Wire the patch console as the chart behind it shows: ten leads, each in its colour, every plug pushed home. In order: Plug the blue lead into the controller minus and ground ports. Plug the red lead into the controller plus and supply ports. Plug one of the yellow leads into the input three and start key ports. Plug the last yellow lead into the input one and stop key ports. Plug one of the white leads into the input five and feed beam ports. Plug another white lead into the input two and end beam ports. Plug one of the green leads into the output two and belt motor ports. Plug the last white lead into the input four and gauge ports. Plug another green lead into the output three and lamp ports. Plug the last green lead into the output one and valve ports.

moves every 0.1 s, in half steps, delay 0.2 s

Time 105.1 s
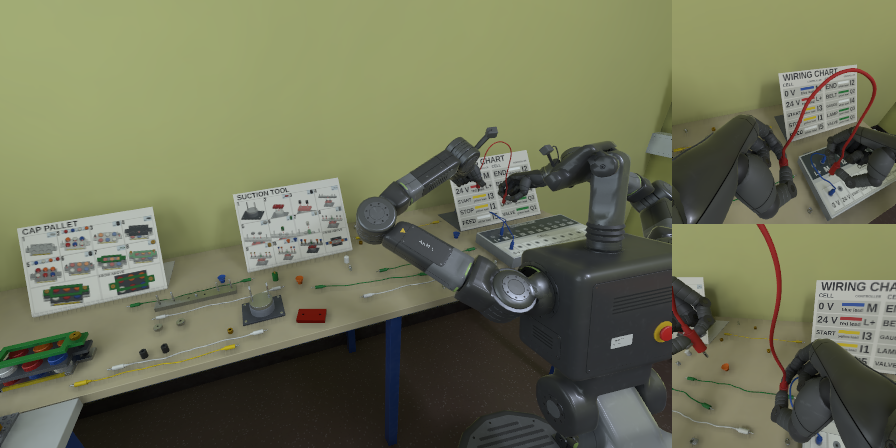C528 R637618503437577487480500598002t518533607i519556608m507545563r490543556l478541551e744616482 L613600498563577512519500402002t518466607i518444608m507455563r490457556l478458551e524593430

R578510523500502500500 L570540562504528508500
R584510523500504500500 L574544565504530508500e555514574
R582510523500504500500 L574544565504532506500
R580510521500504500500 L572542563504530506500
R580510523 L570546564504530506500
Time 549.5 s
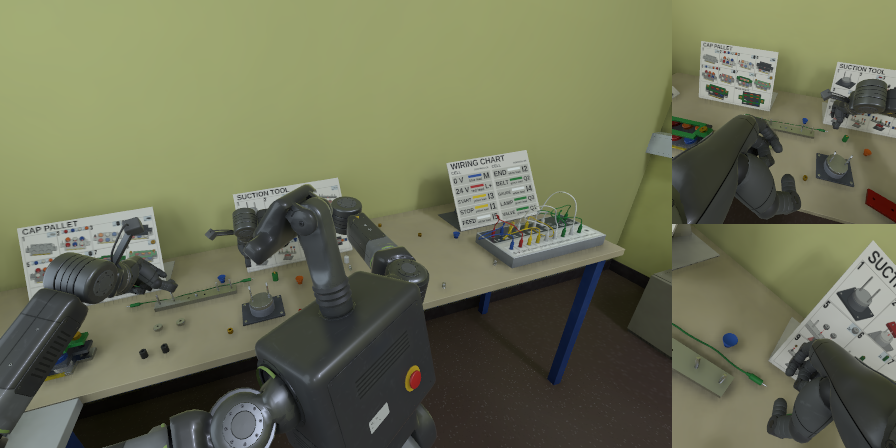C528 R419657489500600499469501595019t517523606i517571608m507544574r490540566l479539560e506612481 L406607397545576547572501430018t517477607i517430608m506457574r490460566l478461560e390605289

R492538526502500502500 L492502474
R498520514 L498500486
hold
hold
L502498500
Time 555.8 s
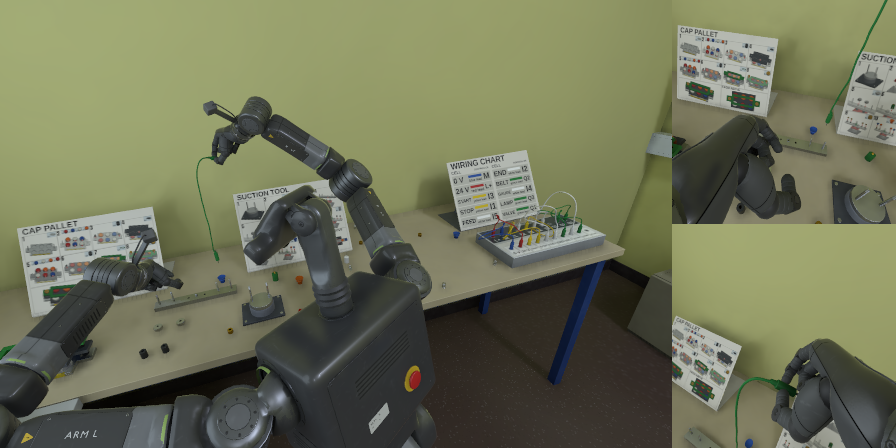C528 R414565483447585496456476586002t517534606i519556608m507545563r490543556l478542551e511581470 L391628430545576547572500431018t517477607i517430608m506457574r490460566l478461560e382607312

R512490452474472500500 L496512522e498496522
R510492456476474500500 L498510518e496506518
R508494460480476500500 L508508520498500502500e496502526
R506496470484482498500 L520508526496500504500e498494534
R506494484490490500500 L532508534494500506500e500486542
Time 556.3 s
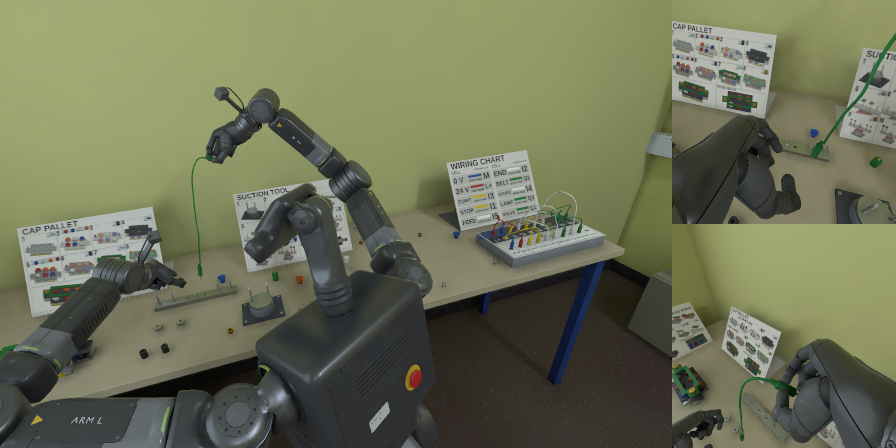C528 R416562470452580464435494576002t517534606i519556608m507545563r490543556l478542551e511582471 L389632436545576547572500431018t517477607i517430608m506457574r490460566l478461560e381606318

L542508540494500506500e502482552
L544516544494498506500
L542514546494498506500
L536512538494500506500
L528508528
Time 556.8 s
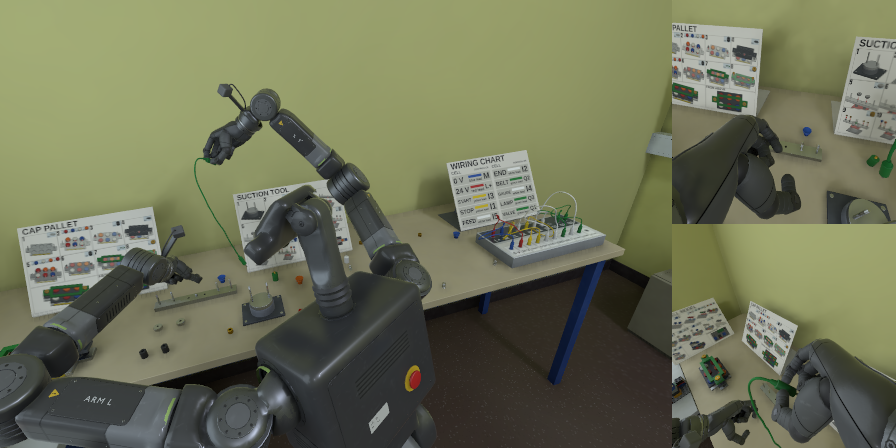C528 R417562466455577454429500570002t517534606i519556608m507545563r490543556l478542551e509584471 L397636445541580543572500431018t517477607i517430608m506457574r490460566l478461560e381603329

L518504514
L508500504500500502500
hold
hold
R502498498
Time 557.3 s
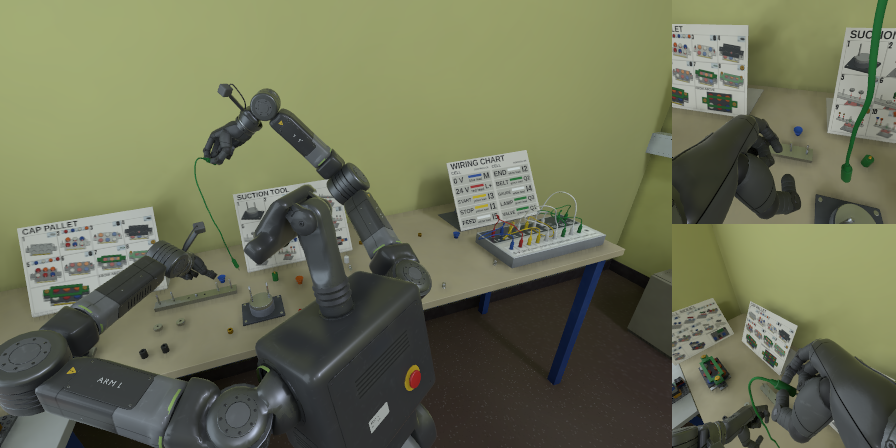C528 R416562466455577454429500570002t517534606i519556608m507545563r490543556l478542551e509584471 L403638451539583541572500431018t517477607i517430608m506457574r490460566l478461560e382602337

hold
hold
hold
hold
hold
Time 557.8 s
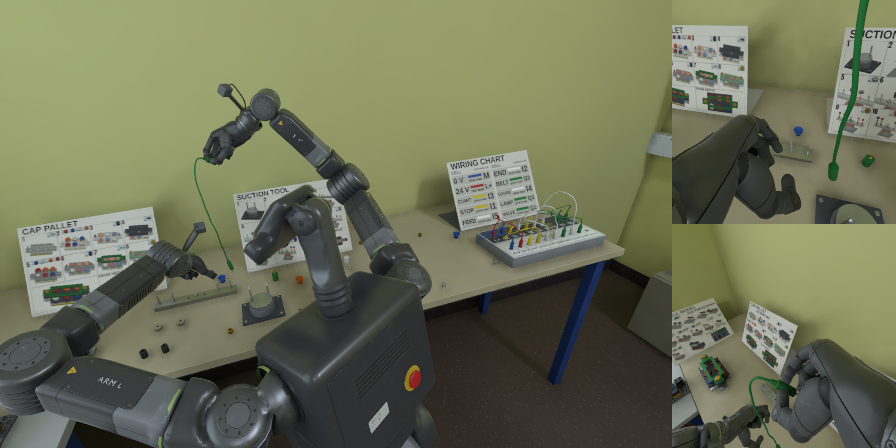C528 R416562466455577454429500570002t517534606i519556608m507545563r490543556l478542551e509584471 L403638451538583541572500431018t517477607i517430608m506457574r490460566l478461560e382602338

hold
hold
hold
hold
hold
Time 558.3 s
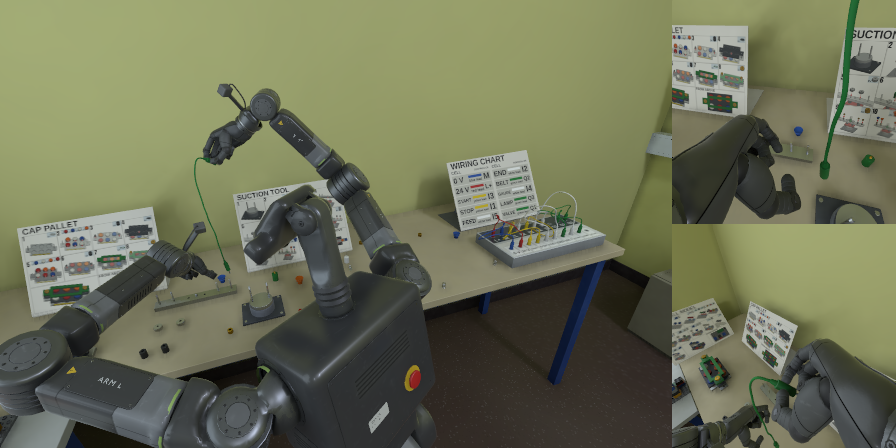C528 R416562466455577454429500570002t517534606i519556608m507545563r490543556l478542551e509584471 L403638451538583541572500431018t517477607i517430608m506457574r490460566l478461560e382602338

hold
hold
Rt502504499i501495497r499500500
hold
hold
